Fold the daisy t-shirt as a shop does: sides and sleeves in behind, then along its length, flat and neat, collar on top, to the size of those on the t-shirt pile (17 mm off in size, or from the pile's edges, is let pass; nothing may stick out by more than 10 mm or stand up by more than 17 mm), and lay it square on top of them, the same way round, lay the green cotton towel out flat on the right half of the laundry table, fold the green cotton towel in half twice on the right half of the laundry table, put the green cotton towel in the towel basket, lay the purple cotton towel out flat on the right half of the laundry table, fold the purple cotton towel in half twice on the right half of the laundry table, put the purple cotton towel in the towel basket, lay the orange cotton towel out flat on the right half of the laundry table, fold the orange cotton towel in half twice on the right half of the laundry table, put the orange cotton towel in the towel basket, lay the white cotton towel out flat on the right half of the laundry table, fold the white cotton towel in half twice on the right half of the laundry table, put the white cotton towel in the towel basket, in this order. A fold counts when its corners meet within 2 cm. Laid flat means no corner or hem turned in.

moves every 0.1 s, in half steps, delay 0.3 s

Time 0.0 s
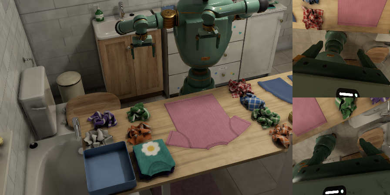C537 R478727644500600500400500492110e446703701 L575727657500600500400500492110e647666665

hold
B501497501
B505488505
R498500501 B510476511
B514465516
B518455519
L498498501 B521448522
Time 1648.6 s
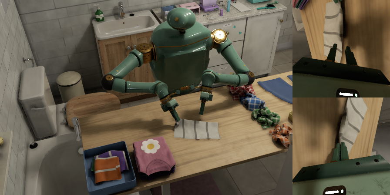C537 R524796576545579458548439437002e429738601 L556793584475581447517558580028e635771637

R500488494501480496500 L454494492493504506500
R500488492501482496500 L452494493493506506500
R500490492501482496500 L459496493491506507500
R501492496501488496500 L476498496
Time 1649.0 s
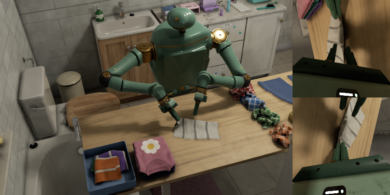C537 R524794575554577466555437445002e425735605 L547792582469576443517563576028e629774635

hold
L500498500
hold
hold
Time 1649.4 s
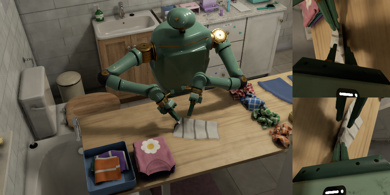C537 R524792573560575473558436450002e423733606 L539792580465573441518567572028e624776634

L499500498
L498502494501500502500
L495504491
L494506487
L492508488
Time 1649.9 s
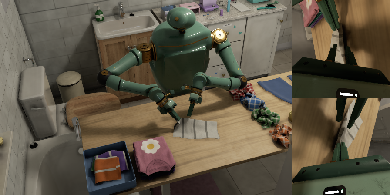C537 R524792573560575473558436450002e423733606 L539792580465573441517567572028e624776634

L493512490
L493514490
L495516489
L495512491
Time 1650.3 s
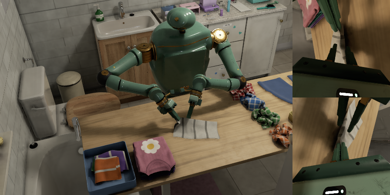C537 R524792573560575473558436450002e423733606 L538794577464573441517567573028e622776633

L496508495
L498502499
hold
hold
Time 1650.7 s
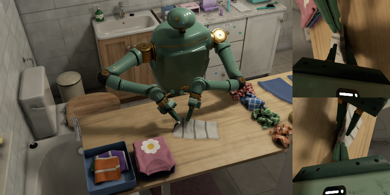C537 R524792573560575473558436450002e423733606 L537797575464573441517567573028e621777633

L500498500500500500495
hold
L500500500500500500495
hold
L501500502498500501495
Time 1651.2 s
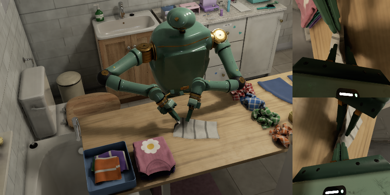C537 R524792573560575473558436450002e423733606 L537797575464573441517567573023e621777633

hold
L501498502500500500496
hold
L498498501500500500497
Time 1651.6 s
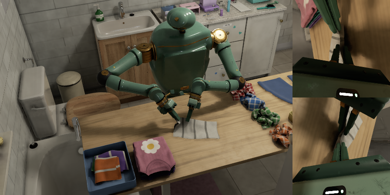C537 R524792573560575473558436450002e423733606 L537797574464573441517567572013e621777634

hold
L501500502
hold
L501500502500500500497
